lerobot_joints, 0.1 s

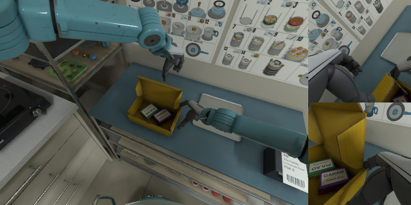R joints 41 45 -72 100 19 -32 92, 480 -116 56, 5 59 -81, 100 -9 -1, 96, tips 15 -12 123, 21 106 124, 4 106 125. L joints 107 7 -113 79 84 -42 41, 539 -66 257, -1 1 -100, -77 64 1, 58, tips 15 -10 125, 21 -83 125, 4 -84 125. Torso joints 390. Base. Head 0 52. Camera 118 0 620, 62 0 -79, 0 -100 0
{"right_j1.pos": 41.4, "right_j2.pos": 45.1, "right_j3.pos": -72.3, "right_j4.pos": 100.3, "right_j5.pos": 19.4, "right_j6.pos": -32.3, "right_j7.pos": 92.1, "right_grip.pos": 100, "right_thumb_x.pos": 15.4, "right_thumb_y.pos": -12.2, "right_thumb_z.pos": 123.0, "right_index_x.pos": 21.4, "right_index_y.pos": 105.7, "right_index_z.pos": 124.2, "right_middle_x.pos": 4.3, "right_middle_y.pos": 106.3, "right_middle_z.pos": 125.2, "left_j1.pos": 107.3, "left_j2.pos": 6.7, "left_j3.pos": -112.7, "left_j4.pos": 79.4, "left_j5.pos": 83.9, "left_j6.pos": -41.7, "left_j7.pos": 40.8, "left_grip.pos": 60, "left_thumb_x.pos": 15.3, "left_thumb_y.pos": -10.3, "left_thumb_z.pos": 124.5, "left_index_x.pos": 20.9, "left_index_y.pos": -82.8, "left_index_z.pos": 125.4, "left_middle_x.pos": 4.3, "left_middle_y.pos": -83.6, "left_middle_z.pos": 125.2, "t1.pos": 390.5, "forward.pos": 0.0, "left.pos": 0.0, "turn_left.pos": 0.0, "pan.pos": 0.0, "tilt.pos": 52.0}

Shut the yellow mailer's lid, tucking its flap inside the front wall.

{"right_j1.pos": 41.4, "right_j2.pos": 45.1, "right_j3.pos": -72.3, "right_j4.pos": 100.3, "right_j5.pos": 19.4, "right_j6.pos": -32.2, "right_j7.pos": 92.1, "right_grip.pos": 100, "right_thumb_x.pos": 15.4, "right_thumb_y.pos": -12.4, "right_thumb_z.pos": 123.5, "right_index_x.pos": 21.4, "right_index_y.pos": 105.4, "right_index_z.pos": 124.3, "right_middle_x.pos": 4.2, "right_middle_y.pos": 106.8, "right_middle_z.pos": 125.1, "left_j1.pos": 104.8, "left_j2.pos": 5.9, "left_j3.pos": -113.6, "left_j4.pos": 77.7, "left_j5.pos": 81.1, "left_j6.pos": -40.0, "left_j7.pos": 41.8, "left_grip.pos": 60, "left_thumb_x.pos": 15.3, "left_thumb_y.pos": -9.7, "left_thumb_z.pos": 124.5, "left_index_x.pos": 20.9, "left_index_y.pos": -82.2, "left_index_z.pos": 125.4, "left_middle_x.pos": 4.3, "left_middle_y.pos": -82.9, "left_middle_z.pos": 125.2, "t1.pos": 390.5, "forward.pos": -0.1, "left.pos": 0.1, "turn_left.pos": 0.0, "pan.pos": 0.1, "tilt.pos": 52.0}
